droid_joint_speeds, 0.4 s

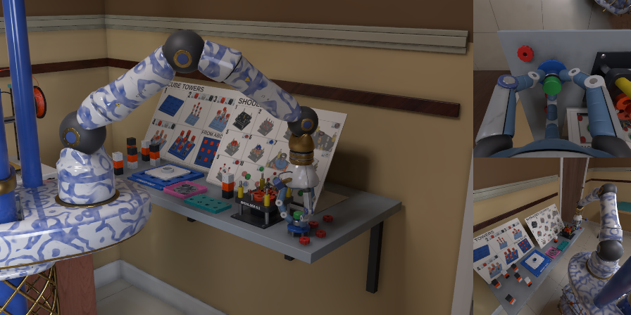R joints 41 47 21 84 -20 53 -97, 539 -248 43, 0 -1 -100, 12 99 -1, 26, tips 0 -21 146, 18 11 146, -18 11 145. Torso joints 497. Base. Camera -137 -1352 583, 40 87 -28, 91 -41 0

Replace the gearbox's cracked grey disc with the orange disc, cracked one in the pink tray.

[0.02, -0.31, 0.09, -0.03, 0.11, 0.34, -0.03, 0.92, 0.000, -0.007, 0.003, 0.010, 0.006, 0.006, -0.011, 0.004, 0.006, 0.000, 0.000, 0.000, 0.000]
